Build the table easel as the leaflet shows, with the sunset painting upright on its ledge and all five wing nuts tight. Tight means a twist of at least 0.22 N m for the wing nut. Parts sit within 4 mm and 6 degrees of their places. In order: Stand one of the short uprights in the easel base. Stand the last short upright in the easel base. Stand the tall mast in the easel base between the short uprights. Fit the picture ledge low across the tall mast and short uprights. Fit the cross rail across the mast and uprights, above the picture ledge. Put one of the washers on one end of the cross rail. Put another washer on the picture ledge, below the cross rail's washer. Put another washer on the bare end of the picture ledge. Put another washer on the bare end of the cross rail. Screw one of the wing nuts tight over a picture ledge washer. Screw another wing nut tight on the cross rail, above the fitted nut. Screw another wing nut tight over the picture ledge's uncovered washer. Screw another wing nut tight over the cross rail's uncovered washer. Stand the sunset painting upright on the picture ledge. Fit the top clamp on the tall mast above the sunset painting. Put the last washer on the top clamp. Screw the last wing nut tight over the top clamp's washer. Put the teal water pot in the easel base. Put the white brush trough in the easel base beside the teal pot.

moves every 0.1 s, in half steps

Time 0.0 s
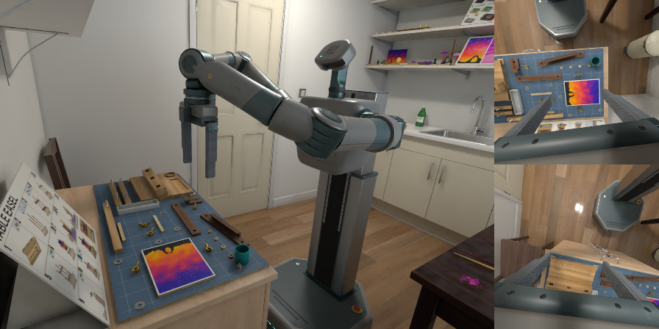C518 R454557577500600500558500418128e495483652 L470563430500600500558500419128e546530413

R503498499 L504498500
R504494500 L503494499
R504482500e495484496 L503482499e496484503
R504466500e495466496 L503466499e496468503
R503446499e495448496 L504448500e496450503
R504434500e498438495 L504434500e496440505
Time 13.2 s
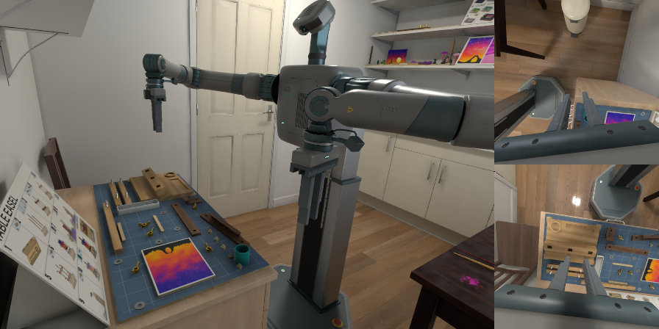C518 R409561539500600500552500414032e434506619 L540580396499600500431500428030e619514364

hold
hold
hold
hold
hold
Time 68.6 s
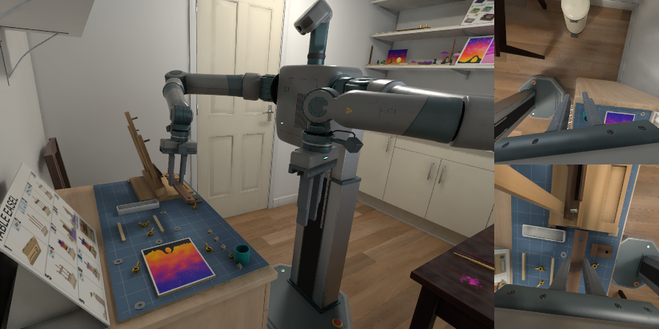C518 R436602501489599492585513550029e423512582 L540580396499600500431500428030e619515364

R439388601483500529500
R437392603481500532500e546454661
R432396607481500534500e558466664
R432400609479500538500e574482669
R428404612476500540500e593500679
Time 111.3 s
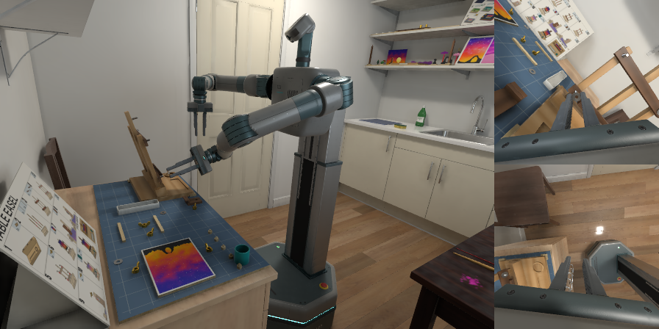C518 R442580616500600500596500528030e450512700 L423603525418528450454417531020e498546485

L492504495
L487506493
L483506488
L485504489
L489502491
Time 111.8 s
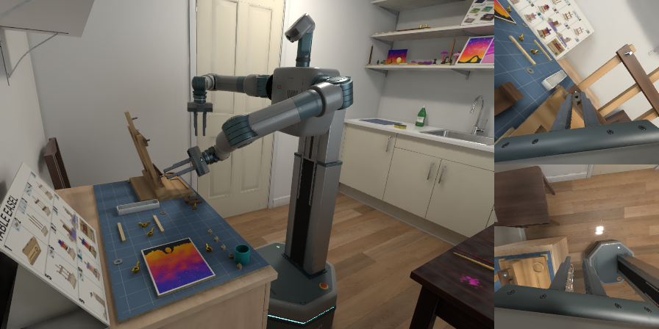C518 R442580616500600500596500528030e450512700 L420604524418528450454417530020e498546485

L495500493
hold
L500498498
hold
hold
hold
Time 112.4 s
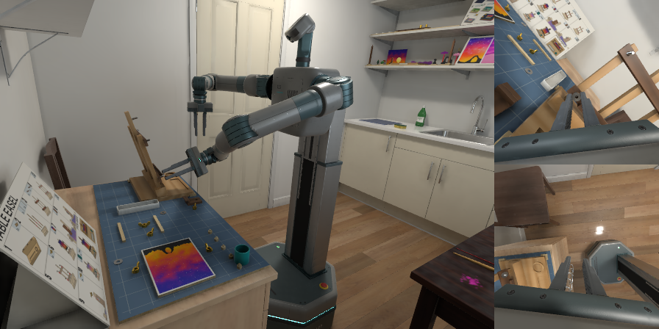C518 R442580616500600500596500528030e450512700 L419604523418528450454417530020e498546485

L502498498
L501498494
L497500492
L493500491
L493502493
L494500495
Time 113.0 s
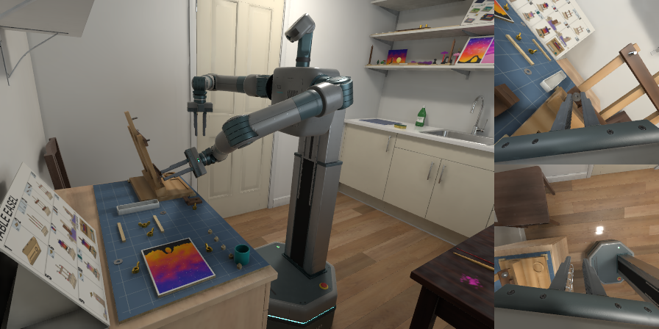C518 R442580616500600500596500528030e450512700 L417605522418528450454417530020e498546485

L498500496
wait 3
L502498500
hold
hold
L496500496
L491500491
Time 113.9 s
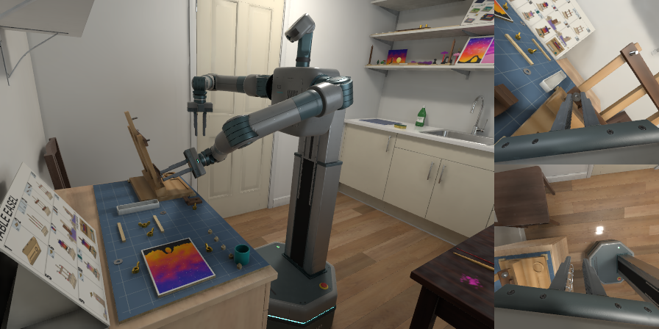C518 R442580616500600500596500528030e450512700 L416605521418528450454417530020e498546484

L491500491
L496500496500500500514
L500498498
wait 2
L504498500
L515494507
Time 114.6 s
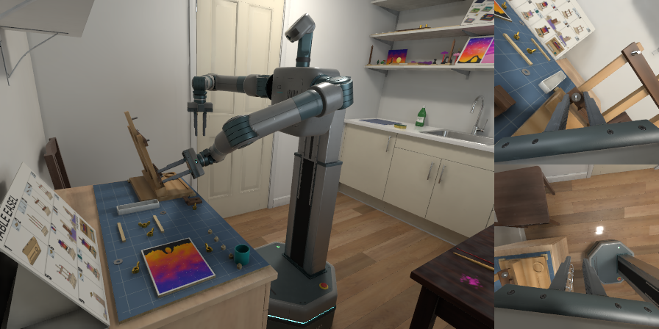C518 R442580616500600500596500528030e450512700 L415606520418528450453417531034e498546484

L529490513502500500500e498494500
L541488516515498491500
L545488508530494481500
L549492492551486472500
L548496476567476468500
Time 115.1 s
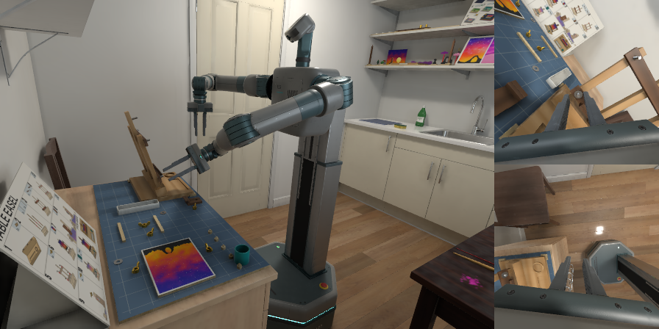C518 R442580616500600500596500528030e450512700 L422604522422541453446418518034e500544480

L546500462577468467500e550498412
L539504451579460465500e552498416
L529508440577456465500
L520510432574450462505
L513516419568446460500
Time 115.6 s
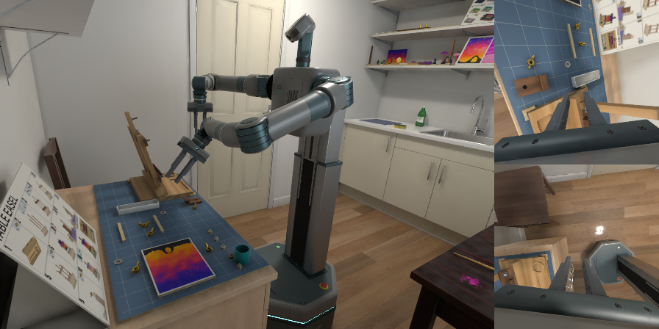C518 R442580616500600500596500528030e450512700 L429606512449580468431439460039e510544463

L504520408564442458500
L497524401558442453500
L491526399552442453500
L488526411542452454500
L490524429532464461500
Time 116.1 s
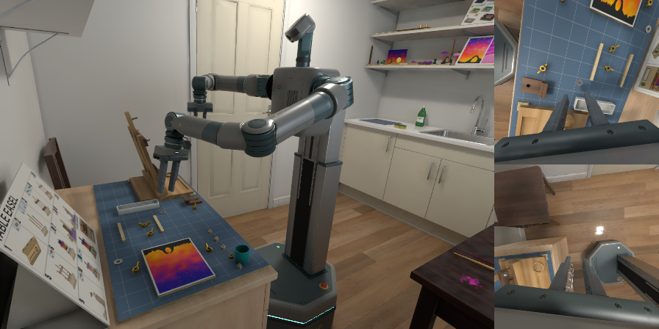C518 R442580616500600500596500528030e450512700 L428611493487599492444486418039e513545460

L494524457521478472500
L500524478
L503518492
hold
hold
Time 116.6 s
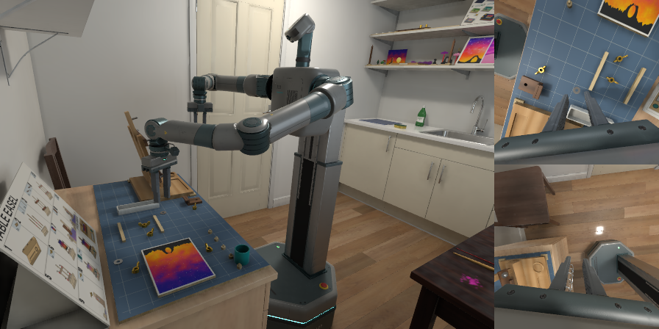C518 R442580616500600500596500528030e450512700 L427615487501600500452501412039e509545464

hold
hold
L504514498
L504530498
L506552499498500502500
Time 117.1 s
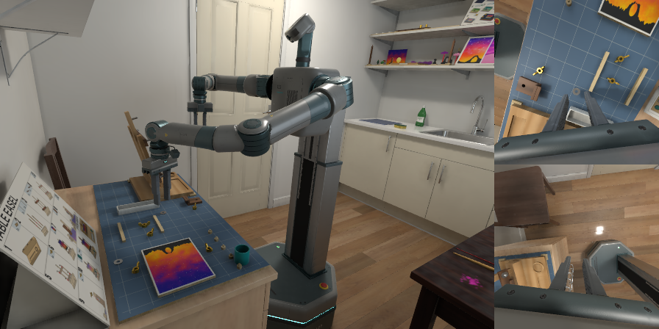C518 R442580616500600500596500528030e450512700 L427618487500600500452500412039e510546465

L504562500
L504558498
L502546498
L504530498
L502518498
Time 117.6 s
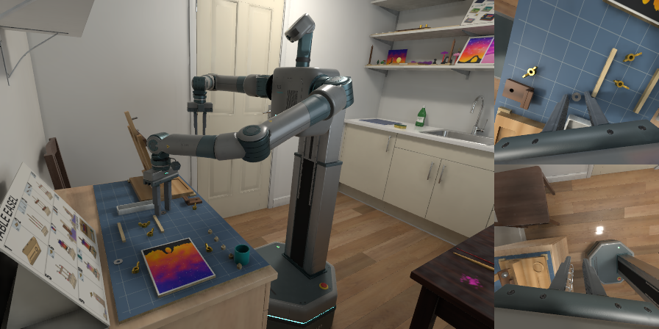C518 R442580616500600500596500528030e450512700 L427629487500600499452499412039e510551467

L502510498
hold
L504504500
hold
L504504500500500500460
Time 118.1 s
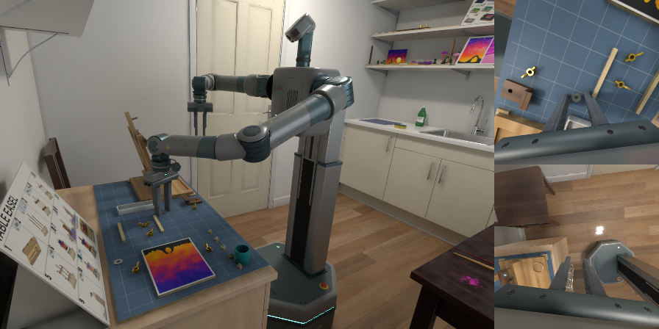C518 R442580616500600500596500528030e450512700 L427629487500600499452499412036e510552468

hold
hold
hold
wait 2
L502488496
L502470500496500504500e499482490
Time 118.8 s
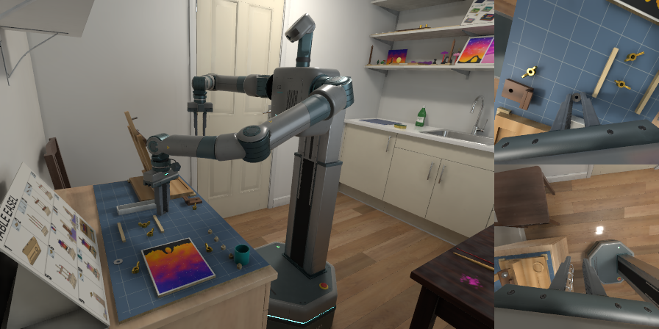C518 R442580616500600500596500528030e450512700 L427629487500600499452499412021e510552468

L501450516488502517500
L503436536479506532500
L501420560470518545500
L499402576461532553500
L492382588451544554500
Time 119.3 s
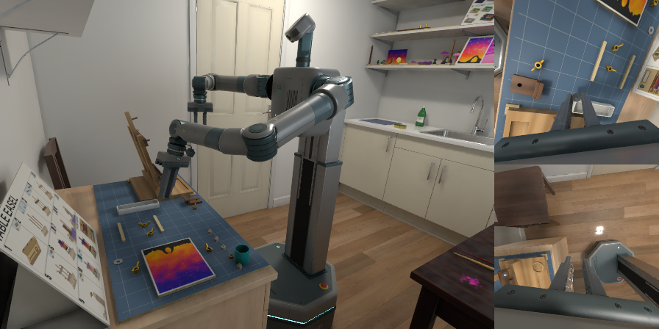C518 R442580616500600500596500528030e450512700 L427614496473595482446470421021e515549460

L486370589443552553500
L478360586435552548500
L475354580430550546500e442422539
L469348572424546541500
L464344563420540541500
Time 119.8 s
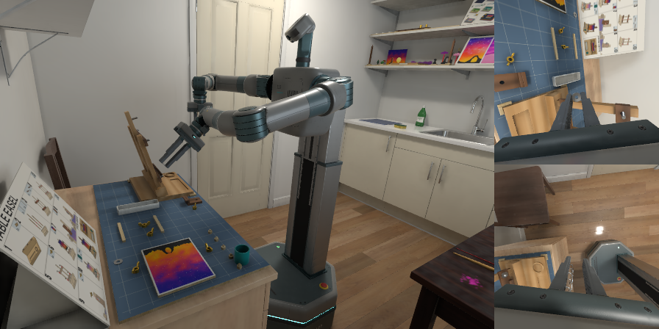C518 R442580616500600500596500528030e450512700 L421585513435564460444423469021e506536464

L463352553424532539500
L462368543434522538500
L468402525453512534500e463448553
L473440510472504526500
L484472499487502515500
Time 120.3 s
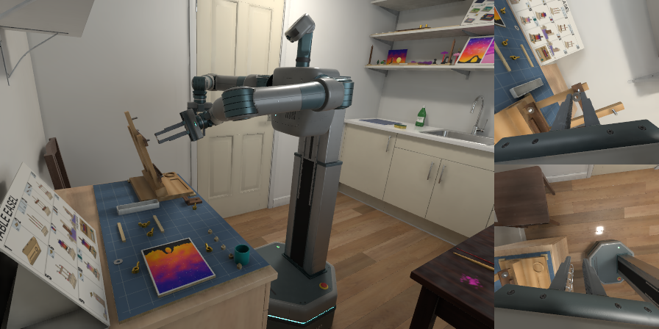C518 R442580616500600500596500528030e450512700 L414564520418530451462408507021e497522475

L492488495493500507500
hold
hold
hold
L498498496
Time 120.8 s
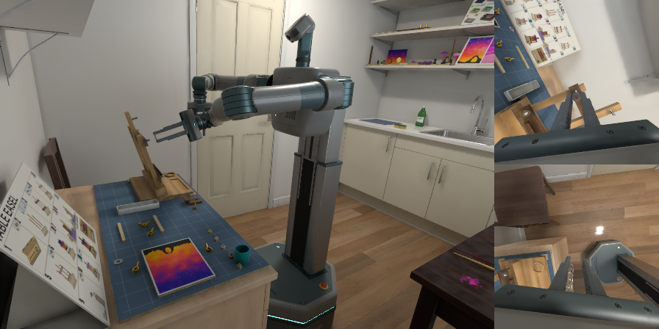C518 R442580616500600500596500528030e450512700 L413563519418527450464407509021e496521476

L495500491500500502500
L487502487
L483504484
L485504487
L489502491
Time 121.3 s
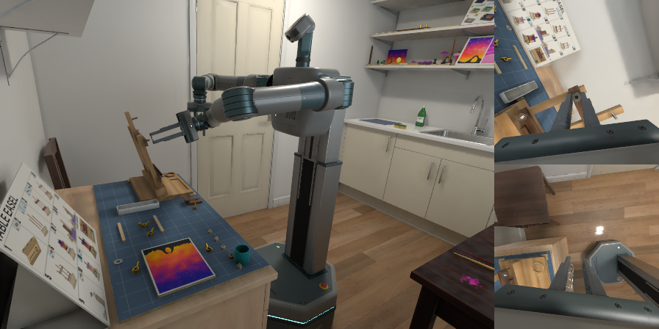C518 R442580616500600500596500528030e450512700 L410564517417526450465407509021e497522475

L495500493
hold
hold
hold
L502500498
L500500498502500498500
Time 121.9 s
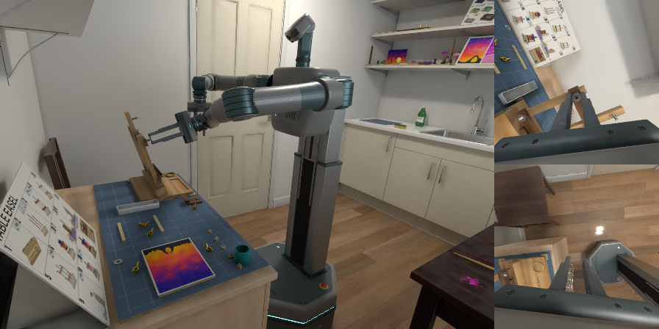C518 R442580616500600500596500528030e450512700 L409565516417526450465407509021e497522475

L496502496
L493500493
L493502493
L495500493
L498500496
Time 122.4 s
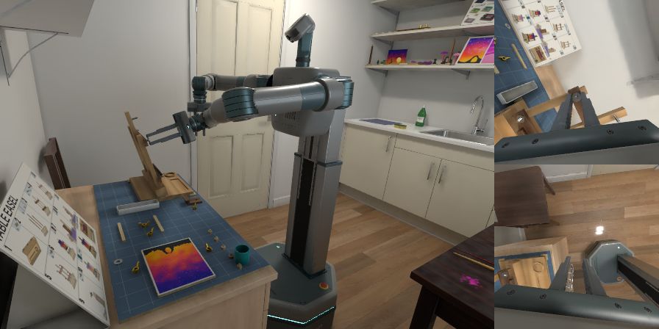C518 R442580616500600500596500528030e450512700 L407565515418528450464407508021e497522475

hold
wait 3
L496500496
L491502491
hold
L496500496500500500514
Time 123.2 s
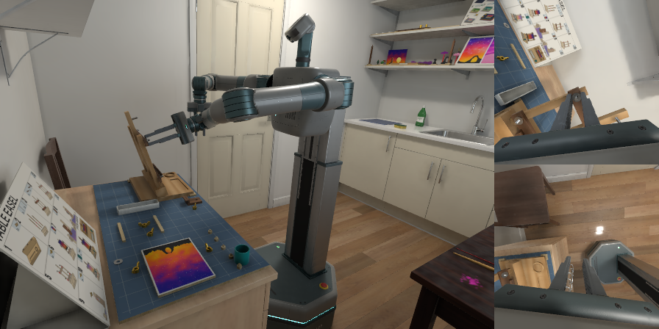C518 R442580616500600500596500528030e450512700 L406566514418528450464407508021e497523475

L500498498500500500513
hold
hold
hold
hold
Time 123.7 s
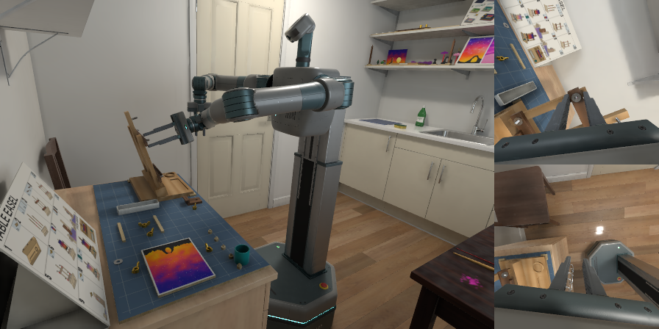C518 R442580616500600500596500528030e450512700 L405566514418528450464407508034e497523475

L506498501
L517494508
L531490513502500502500e498496504
L542488504513496509500
L547490486531490517500
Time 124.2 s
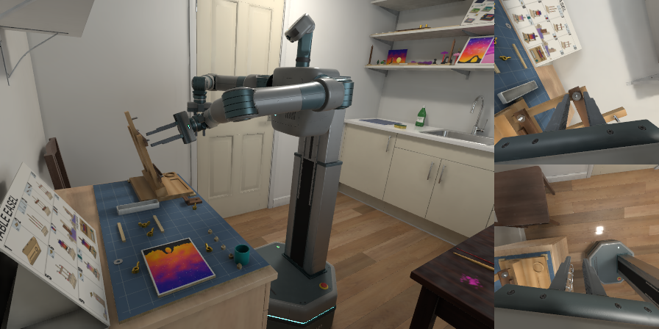C518 R442580616500600500596500528030e450512700 L409565516417527451465407507034e497522474

L553500451555482519500
L559512423575474519500e568558410
L559526399587468512500e585562399
L558534393592462506500e593564402
L552544390592458502500e594564414
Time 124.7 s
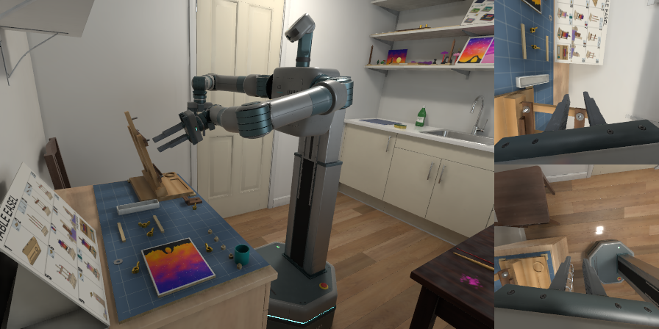C518 R442580616500600500596500528030e450512700 L419568501423543453478413456034e511533457

L546550392589454498500e591560426
L540556393587448494500
L536560395583444489500
L529566398579440487500
L525570400576436483500
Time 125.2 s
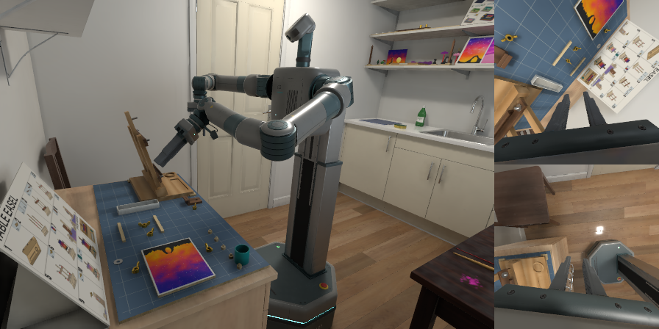C518 R442580616500600500596500528030e450512700 L427580479441573464501457410034e527544445

L519576405572432480500
L514578409566428476500
L510582413561424473500e486518519
L506584416555422471500
L501580426549424468500
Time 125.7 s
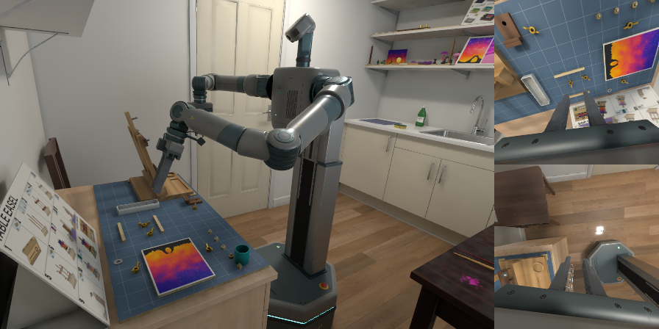C518 R442580616500600500596500528030e450512700 L429596461470594481546497411034e529550447

L496576433541426468500
L495568445533432469500
L494560457527438470500
L497550472518450476500
L499540484509466485500
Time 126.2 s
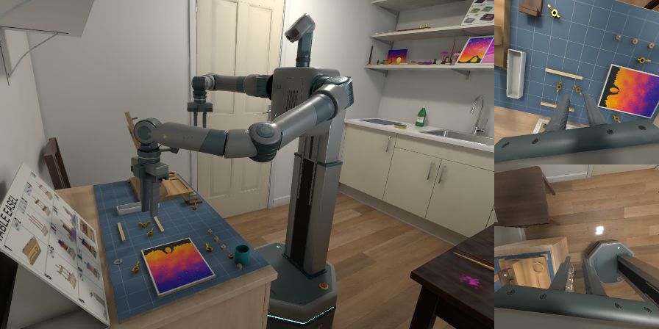C518 R442580616500600500596500528030e450512700 L428611450497600499582502442034e515547459

L501528492
L502516496
L502506498498498502500
hold
hold
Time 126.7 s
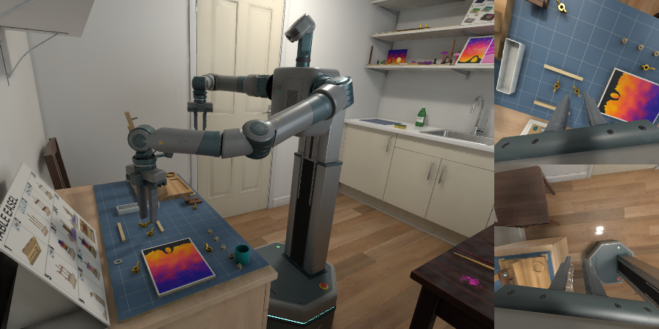C518 R442580616500600500596500528030e450512700 L428615449500600500586500449034e512547462

hold
L504512500
L506530501
L508550501
L506560501
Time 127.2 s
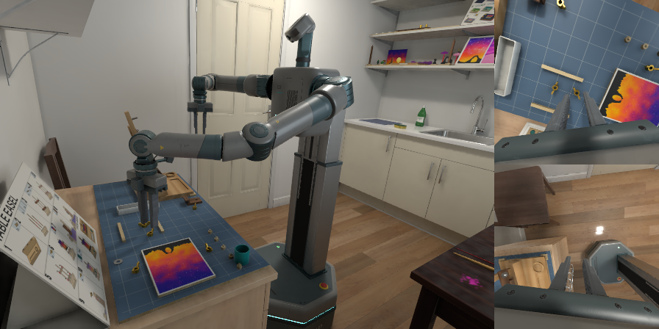C518 R442580616500600500596500528030e450512700 L428620449500600500586500449034e512549463

L504556500
L504546500
L504530500
L504518500
hold
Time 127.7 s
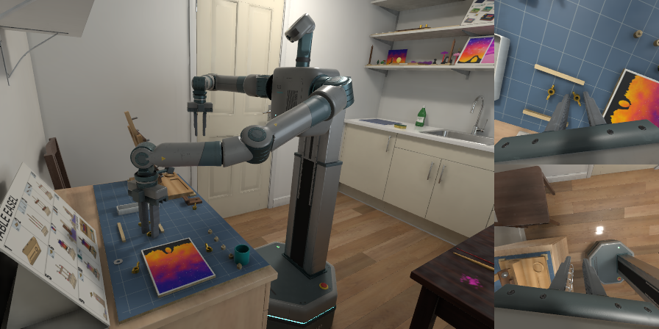C518 R442580616500600500596500528030e450512700 L428628449500600500586500449034e511552466

L504504498
hold
L504500500500500500466
hold
hold
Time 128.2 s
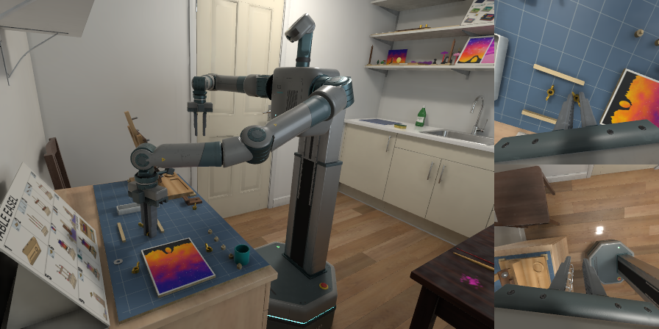C518 R442580616500600500596500528030e450512700 L428629449500600500586500449014e511552466

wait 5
L504496500
hold
hold
hold
L504482500
L504466502498502502500
L503458510493516509500
